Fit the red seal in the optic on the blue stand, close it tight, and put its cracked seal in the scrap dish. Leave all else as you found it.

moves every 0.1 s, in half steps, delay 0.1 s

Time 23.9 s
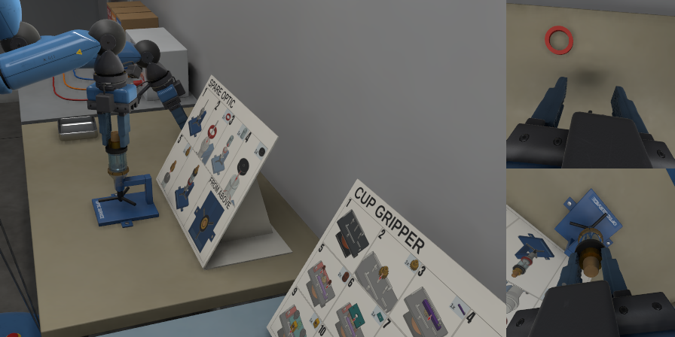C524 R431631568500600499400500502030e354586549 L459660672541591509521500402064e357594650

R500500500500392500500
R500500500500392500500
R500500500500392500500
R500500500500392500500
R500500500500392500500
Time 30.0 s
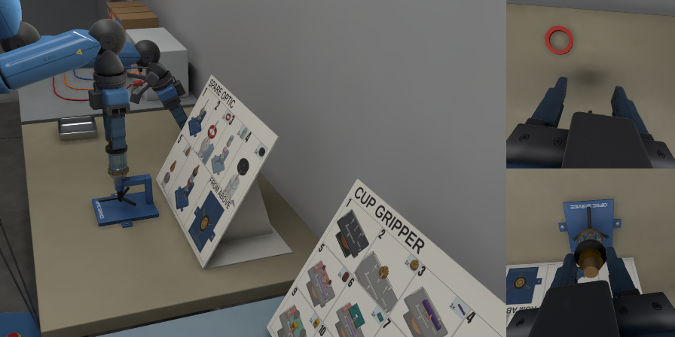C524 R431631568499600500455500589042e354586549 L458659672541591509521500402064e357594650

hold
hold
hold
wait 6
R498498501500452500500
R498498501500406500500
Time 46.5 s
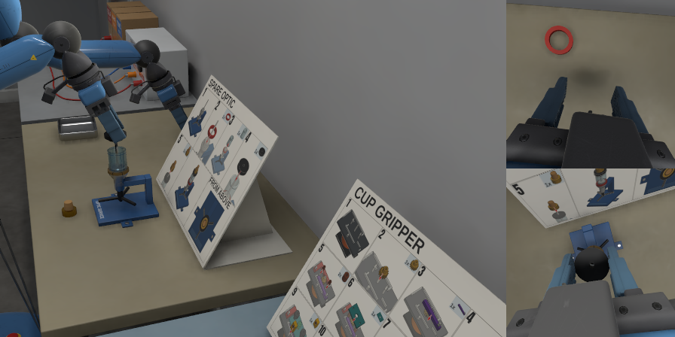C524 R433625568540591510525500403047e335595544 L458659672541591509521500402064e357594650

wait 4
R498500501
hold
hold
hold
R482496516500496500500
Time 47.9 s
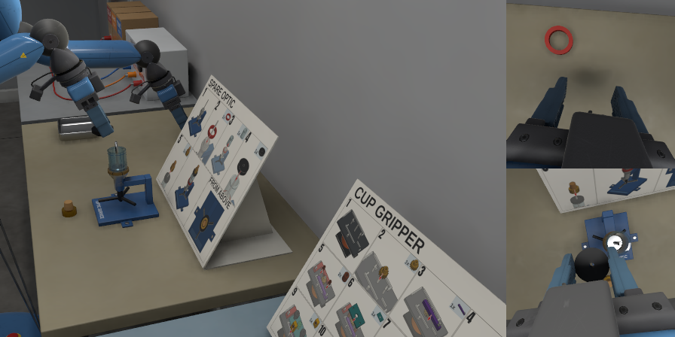C524 R420629581539591515537499407047e325597544 L458659672541591509521500402064e357594650

R448568551502482500500
R454574546500484500500
R454578544500486500500
R457578543502486500500
R465576535502486500500
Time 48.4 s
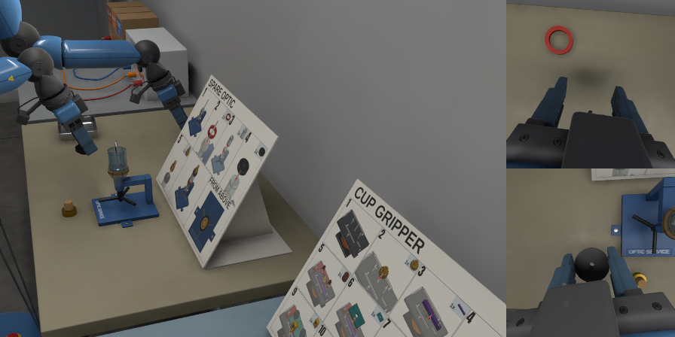C524 R407649595536591521551500414047e317598542 L458659672541591509521500402064e357594650

R473572526500490500500
R482566516500494500500
R492556508
R497544503
R500530500500500500521
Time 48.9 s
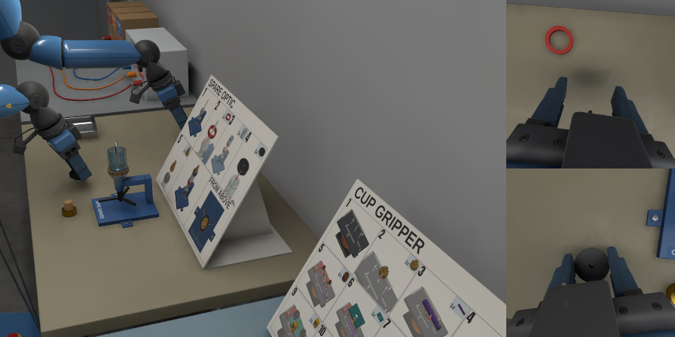C524 R401667601534591523556500417047e317598543 L458659672541591509521500402064e357594650

R500516500
hold
hold
hold
hold
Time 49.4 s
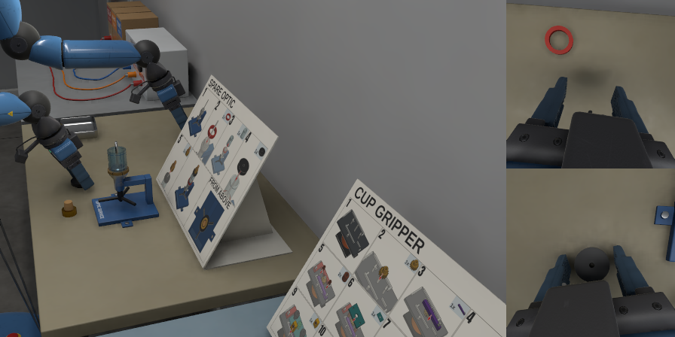C524 R401670601534591523556500417068e317598543 L458659672541591509521500402064e357594650

hold
hold
R499472496
R501444486500502500495
R507430463500510500500
R514424442500516500500
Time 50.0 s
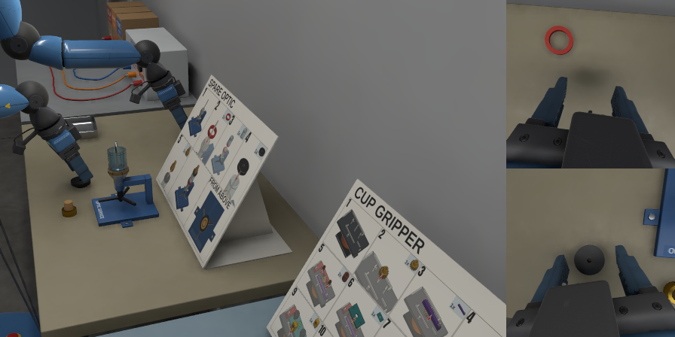C524 R402660597535591522554500416068e314599541 L458660672541591509521500402064e357594650

R520426427500520500500
R525430422500522500500
R534432426500522500500
R546430431500520498500
R556430438499520498500
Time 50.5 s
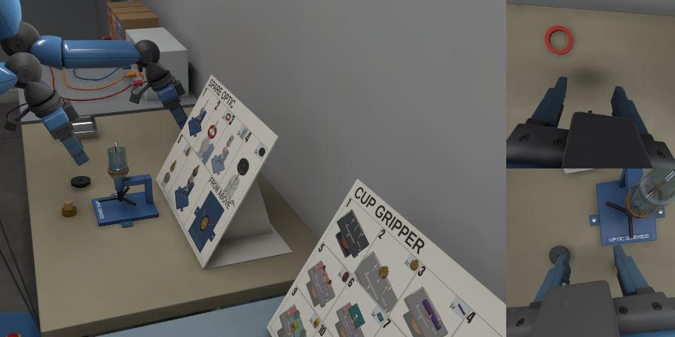C524 R410640577539591516537501407063e313599539 L458659672541591509521500402064e357594650

R565436446498520500500
R570458459498516500500
R570484474498512500500
R560512492500508500500
R544532505
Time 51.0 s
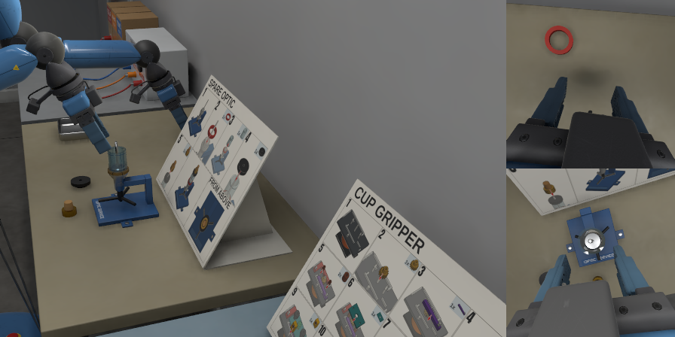C524 R428632567541591511524500403063e328597543 L459659672541591509521500402064e357594650

R527536507
R515530506
R505516503
hold
R500500500
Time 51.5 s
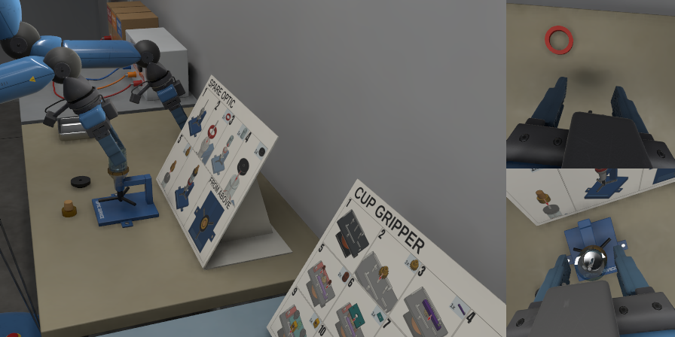C524 R432639568541591510524500403063e331596543 L458659672541591509521500402064e357594650

R500500500500500500467
hold
hold
hold
hold
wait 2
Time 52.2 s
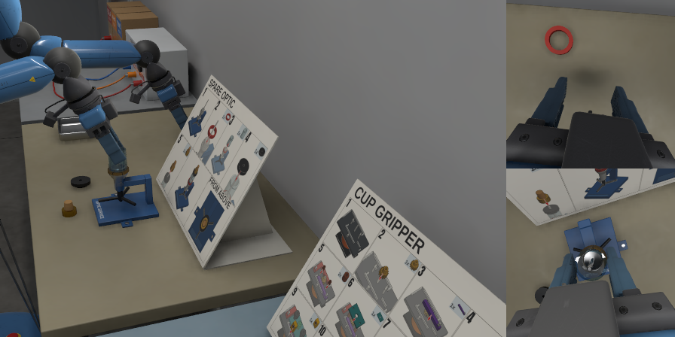C524 R432639568541591510524500403040e331596543 L458659672541591509521500402064e357594650

hold
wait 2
R500476500
R500450500
R500440500
R500442500
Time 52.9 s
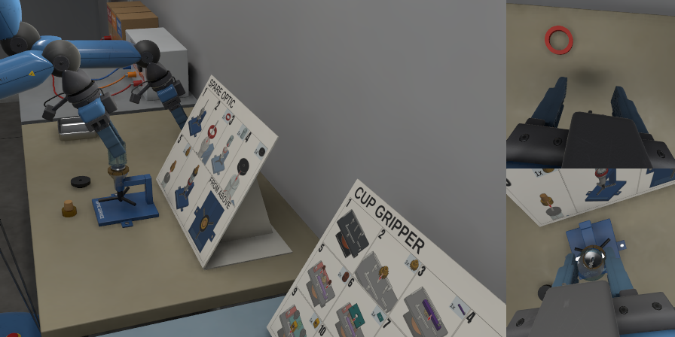C524 R432632568541591510524500403040e333596544 L458659672541591509521500402064e357594650

R500444500
R500450500
R500470500
hold
hold
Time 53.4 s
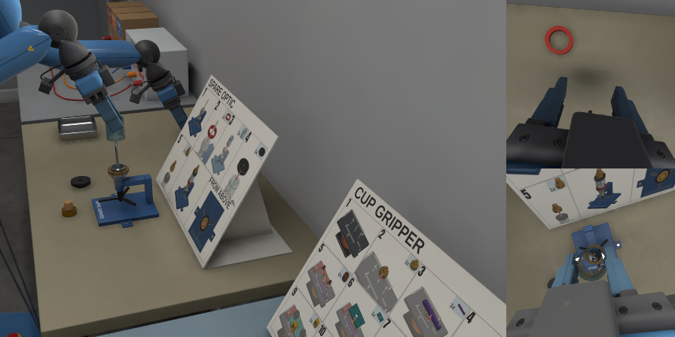C524 R432620568541591510524500403040e335595544 L458659672541591509521500402064e357594650

R495498521500494500500
R491500545500490500500
R486518565500486500500
R484540574500482500500
R484554574500482500500
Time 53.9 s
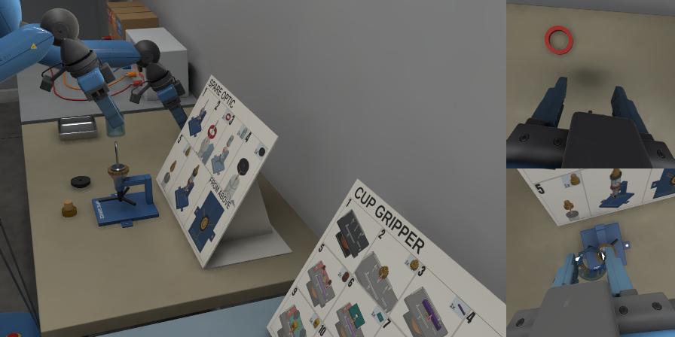C524 R430623579540591514532500405040e335595547 L458659672541591509521500402064e357594650

R485562570500484500500
R486568567500486500500
R487570563502486499500
R487570561502486499500
R486570556500488500500
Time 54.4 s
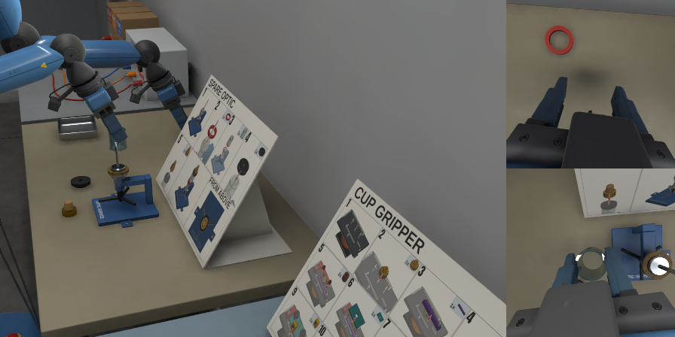C524 R427641598537591519546500411040e334595551 L458659672541591509521500402064e357594650

R489570547500490500500
R493568535502492500500
R495562521502494499500
R498552510
R500540502500500500500
